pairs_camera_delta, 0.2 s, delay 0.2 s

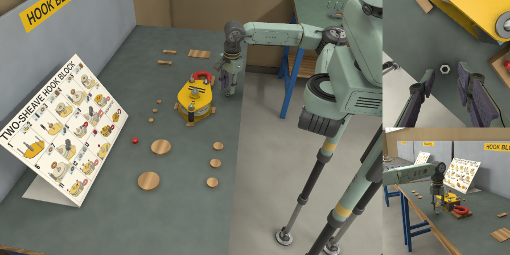R 157 -170 1228, 0 73 69, -62 -54 57, 38. Base. Camera 1603, 0 -73 -68

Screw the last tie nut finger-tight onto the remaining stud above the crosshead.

position x=+1 y=+15 z=+10 rotation rx=+0.0 ry=+0.0 rz=+0.1 | base forward=+0 left=+0 turn_left=+0.0
